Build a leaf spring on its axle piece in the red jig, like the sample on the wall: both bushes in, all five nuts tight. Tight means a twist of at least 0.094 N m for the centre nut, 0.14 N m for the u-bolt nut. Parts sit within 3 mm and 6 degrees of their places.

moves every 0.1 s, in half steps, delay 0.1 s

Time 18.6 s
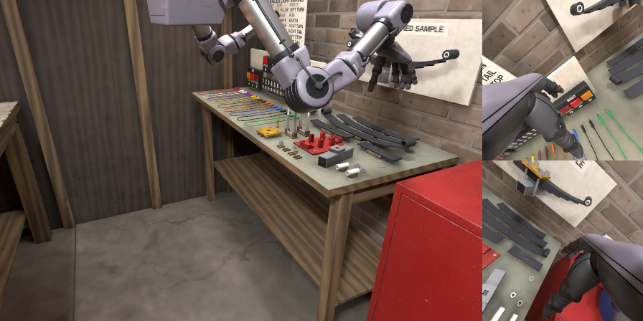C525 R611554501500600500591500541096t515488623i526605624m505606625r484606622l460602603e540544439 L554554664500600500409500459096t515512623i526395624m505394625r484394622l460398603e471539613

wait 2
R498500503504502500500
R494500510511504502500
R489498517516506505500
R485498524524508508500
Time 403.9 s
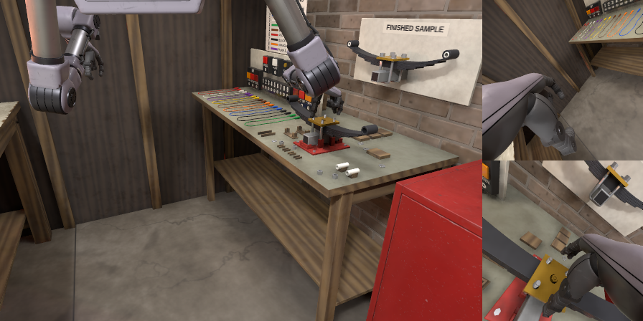C525 R583592559501600502592498540096t515489624i526603625m505604626r489540566l473538560e551539465 L367555554500600500507500400038t515490615i524418617m505457574r489460566l473462559e378551463

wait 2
Rm500494500
Rt500499500i500502500m500470494
Ri500502499m500447473
Rm500450456
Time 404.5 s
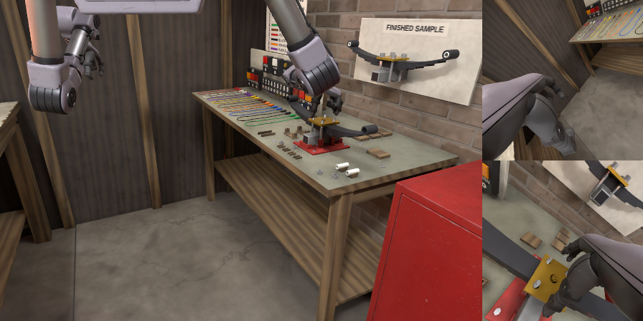C525 R583592559501600502592499540085t515489623i526603625m505573619r489540566l473538560e551539465 L367555554500600500507500400038t515490615i524418617m505457574r489460566l473462559e378551463

Rt500499500m500471460
Ri500501500m500491477
hold
Rm500499494
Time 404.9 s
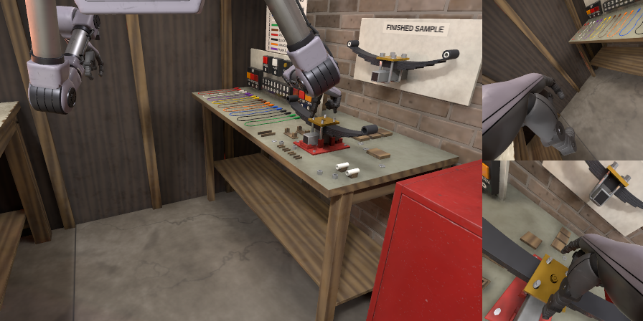C525 R583592559501600502592499540072t515488623i526605624m505544579r489540566l473538560e551539465 L367555554500600500507500400038t515490615i524418617m505457574r489460566l473462559e378551463

R497498501500498500500t500502501i500497501
R489484503500494500500t500508502i499491502l500500499
R475472506500490500500t500503501i500499500l500499500
R460472510500484500500t500504500i500499500l500499500
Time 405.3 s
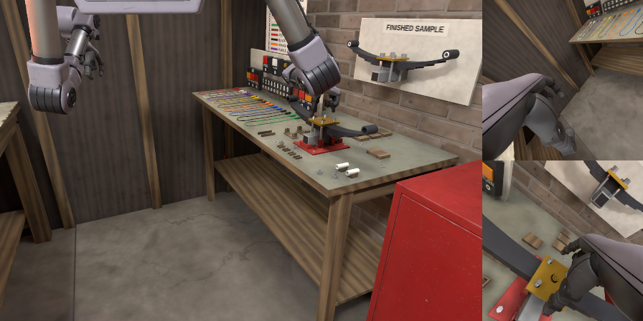C525 R580589559501600502590498544063t515493624i525599626m505543574r489540566l473538559e551539465 L367555554500600500507500400038t515490615i524418617m505457574r489460566l473462559e378551463

R448484515497480501500t500504500i500498500l500500501
R444496517497480501500i499494500l500501500
R443500519500480500500t500506500i500493500
R444502514500480500500i500493500
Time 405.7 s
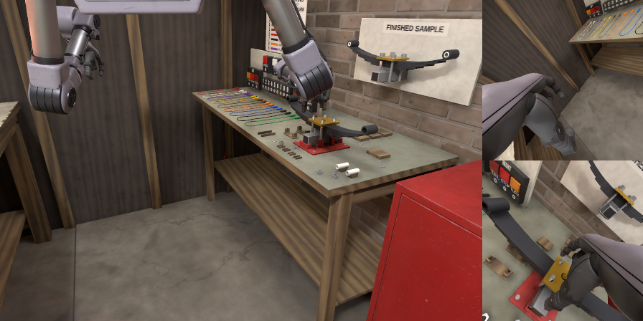C525 R569587562501600501583499556057t515498625i525595626m505543574r489540566l473538560e544543466 L367555554500600500507500400038t515490615i524418617m505457574r489460566l473462559e378551463

R441500515500478500500t500505500
R444500514499478502500t500507496i500493496
R447500514499480502500t500506495i500495495
R448502515500480500500t500507491i500493491
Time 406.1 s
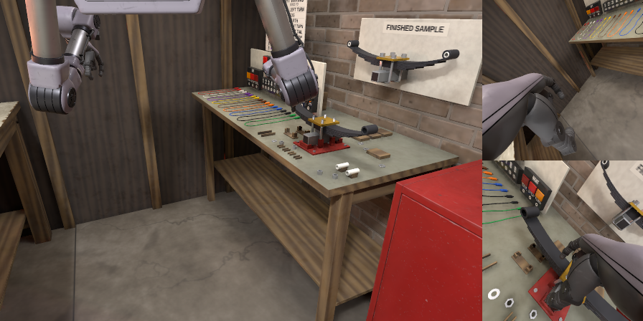C525 R559587565500600501575500567046t515505623i524587624m505543574r489540566l473538560e538546466 L367555554500600500507500400038t515490615i524418617m505457574r489460566l473462559e378551463

R445504515500480500500t500508489i500493489
R445504515499478502500t500510489i500491489
R447504514499478502500t500510493i499490493
R447512514500480500500t500510496i499490497
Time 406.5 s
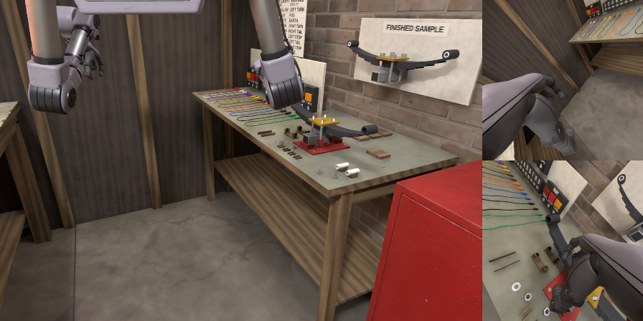C525 R548587568500600500564500577030t516516610i524577611m505543574r489540566l473538560e529549468 L367555554500600500507500400038t515490615i524418617m505457574r489460566l473462559e378551463

R448530512500482500500t500505498i499494498m500500499l500500499
R458568511499486502500t500501500i500499500m500500501l500499500
R472602506500490500500t500502500i500498500m500500501
R484622499502494501500i500497501m500500501l500500501
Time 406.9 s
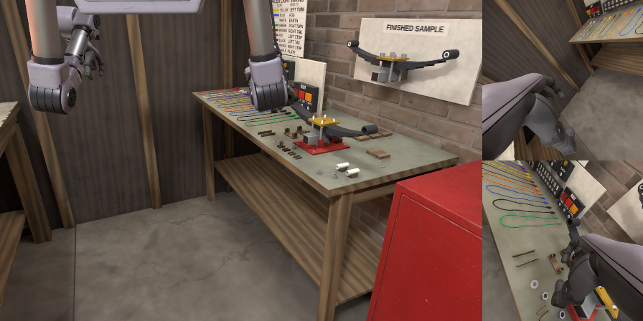C525 R538597571500600499554501584021t516522608i523570609m505543574r489540566l473537559e520551469 L367555554500600500507500400038t515490615i524418617m505457574r489460566l473462559e378551463

R492624495t500503500
R499596497i500499500
R500562500t500508498i499492497m500500498r500500498l500500498
R501532503t500499500i500499500m500500499r500500501l500500499
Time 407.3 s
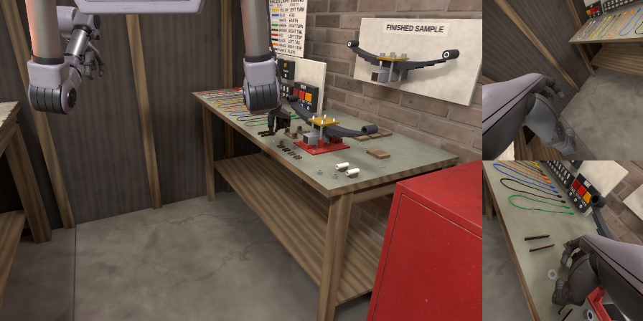C525 R536620571500600500553500585014t516526608i523566609m505543574r489540565l473538560e515552471 L367555554500600500507500400038t515490615i524418617m505457574r489460566l473462559e378551463

R502512501t500499500r500500501
R503504502t500498501m500500501l500500501
hold
hold
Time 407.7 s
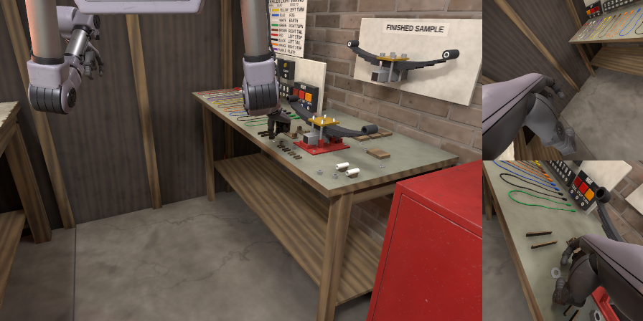C525 R537622571499600500553500585014t516526608i523566610m505543574r489540566l473538559e514552472 L367555554500600500507500400038t515490615i524418617m505457574r489460566l473462559e378551463

hold
hold
R502514504498500499500
R504524509
R502518508
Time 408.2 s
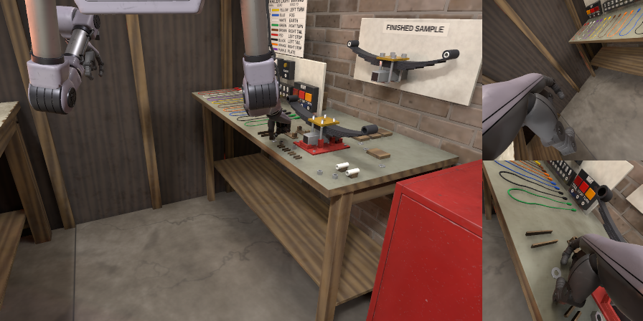C525 R537624571500600499553500585014t516526608i523566610m505543574r489540566l473538560e514551473 L367555554500600500507500400038t515490615i524418617m505457574r489460566l473462559e378551463

hold
hold
hold
hold
R502504501
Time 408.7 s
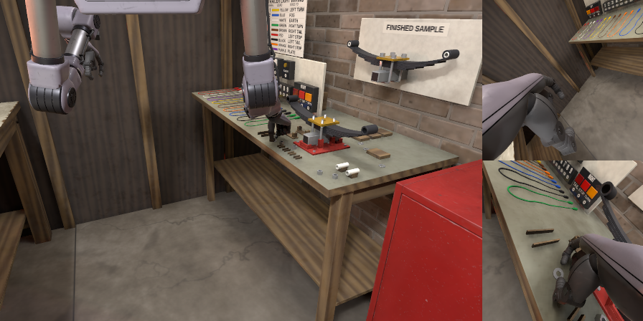C525 R537625572500600500553500585014t516526608i523566610m505543574r489540566l473538560e514551475 L367555554500600500507500400038t515490615i524418617m505457574r489460566l473462559e378551463

R502508501
R501508503
R499508502
hold
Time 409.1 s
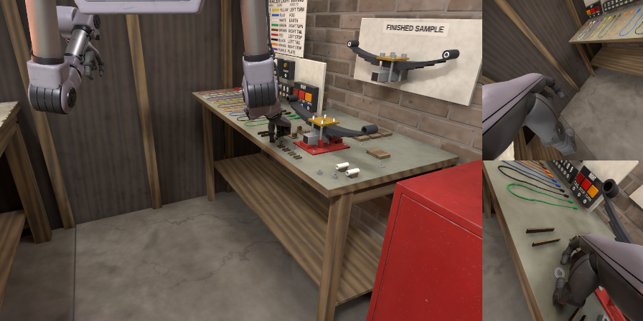C525 R537627573500600500553500585014t516526608i523566609m505543574r489540566l473538560e514551476 L367555554500600500507500400038t515490615i524418617m505457574r489460566l473462559e378551463

R500500500
hold
hold
Ri500501500
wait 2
Rt500502500i500499500
Rt500505500i500496500
hold
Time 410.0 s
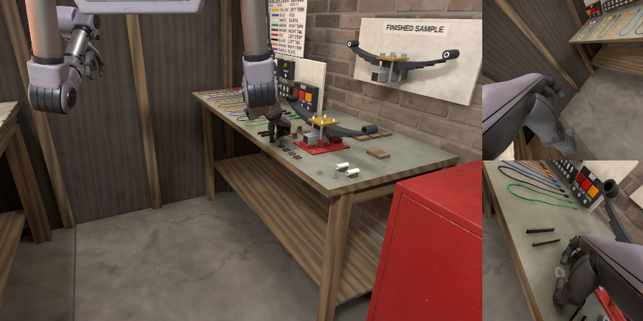C525 R537627573500600500553500585012t516528608i523565609m505543574r489540566l473538560e514551476 L367555554500600500507500400038t515490615i524418617m505457574r489460566l473462559e378551463

Ri500496500
Ri500496500
Rt500497500i500500501
Rt500499499i500498499m500500499r500500499l500500499
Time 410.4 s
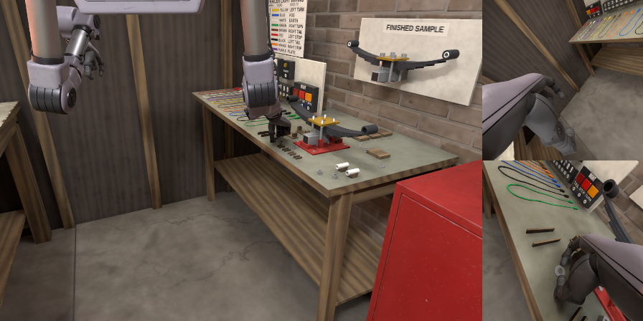C525 R538627573500600500553500585008t516530609i522562610m505543574r489540566l473538560e514551476 L367555554500600500507500400038t515490615i524418617m505457574r489460566l473462559e378551463

Rt501503498i500496498m500500497r500500497l500500497
Rt500505499i499495498
R498500499t500505499m500500497r500500497
Ri500495498m500500497r500500497l500500498
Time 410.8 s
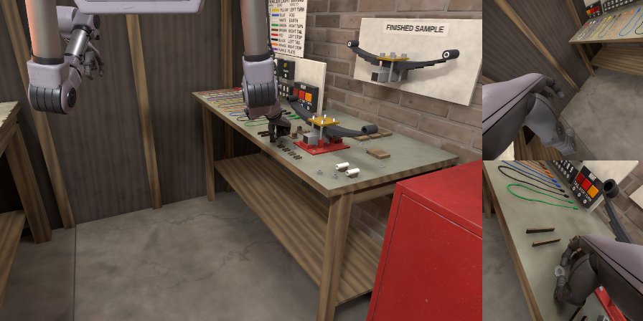C525 R537627573500600500553500585008t515530608i522561609m505544572r489540564l473538557e514551476 L367555554500600500507500400038t515490615i524418617m505457574r489460566l473462559e378551463

R499502497t501505498m500500497l500500498
Rm500500497r500500497l500500498
Rm500500497r500500497l500500498
hold
R498488499m500500497r500501497l500501498
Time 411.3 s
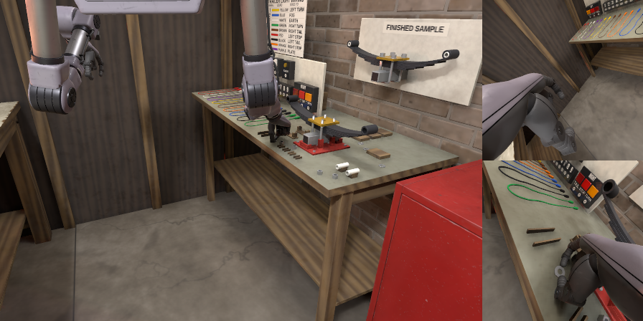C525 R537627572500600500553500585008t515530608i522561609m505544567r489540559l473538554e514551476 L367555554500600500507500400038t515490615i524418617m505457574r489460566l473462559e378551463

R498464499
R498432499t502505498m500500497l500501498
R500402500m500501498r500501499
R500384500
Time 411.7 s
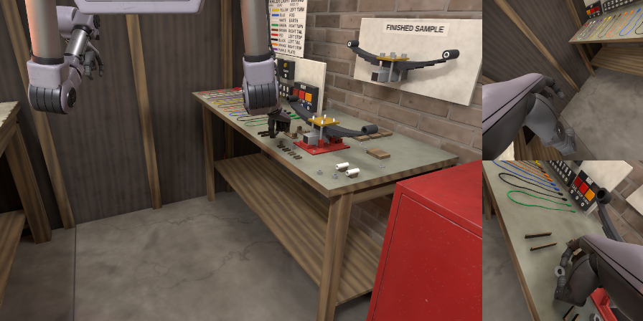C525 R537617572500600500553500585008t515530608i522561609m505544564r488541557l473539552e515551471 L367555554500600500507500400038t515490615i524418617m505457574r489460566l473462559e378551463

R500374500m500501499r500501499l500501499
R523386493
R563412483
R597442474
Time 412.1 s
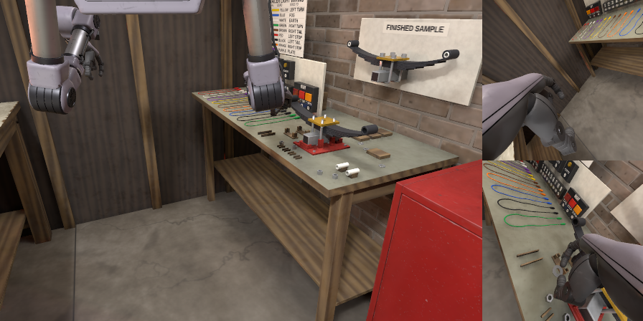C525 R540593571500600500553500585007t516530608i522560609m505545563r488542556l472540551e525550468 L367555554500600500507500400038t515490615i524418617m505457574r489460566l473462559e378551463

R615472468
R616492466
R615498464
R588504473
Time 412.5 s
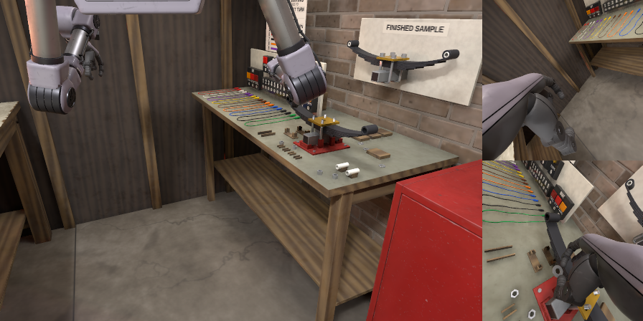C525 R563588564500600499553500585008t516530608i522560609m505545563r488543556l472540551e552538460 L367555554500600500507500400038t515490615i524418617m505457574r489460566l473462559e378551463

R554516482
R520520494
R508512498
R504504500
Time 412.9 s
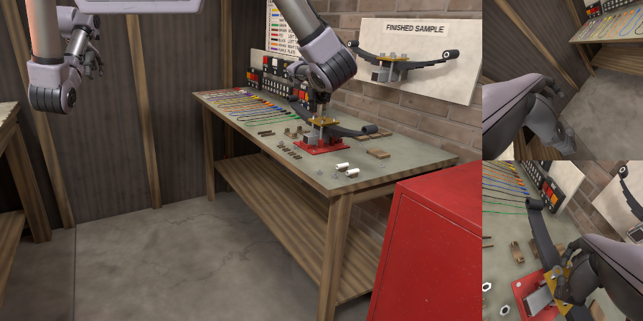C525 R573590561500600499553501585008t516530608i522560609m505545563r488543556l472540551e558534458 L367555554500600500507500400038t515490615i524418617m505457574r489460566l473462559e378551463

hold
hold
hold
R500500500
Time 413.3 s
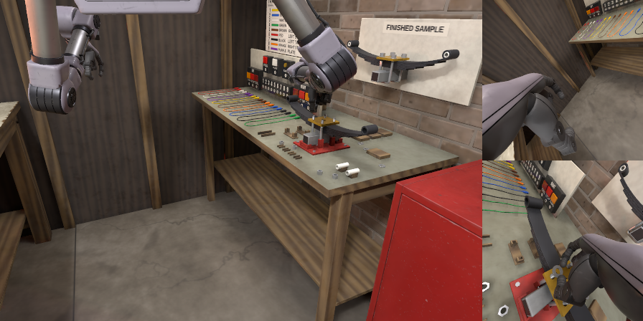C525 R573591561500600500553500585008t516530608i522560609m505545563r488543556l472540551e558534458 L367555554500600500507500400038t515490615i524418617m505457574r489460566l473462559e378551463

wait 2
R500504500
R502508501
R502512504
R502512504
R501512503
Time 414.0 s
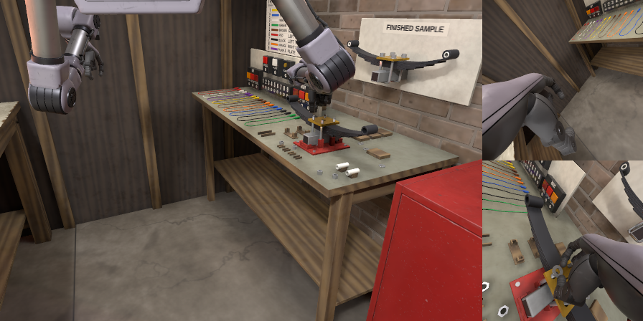C525 R574593562500600499553501585008t516530608i522560609m505545563r488543556l472540551e556535459 L367555554500600500507500400038t515490615i524418617m505457574r489460566l473462559e378551463

R502512501
R502512501
R502512501
R502512501
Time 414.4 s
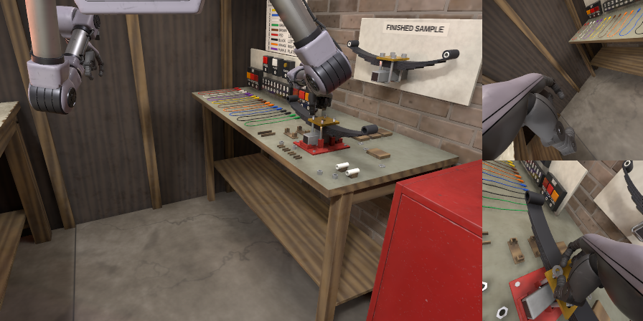C525 R574595562500600499553500585008t516530608i522560609m505545563r488543556l472540551e555536460 L367555554500600500507500400038t515490615i524418617m505457574r489460566l473462559e378551463

R502512501
R502512501
R500514500
R500498500
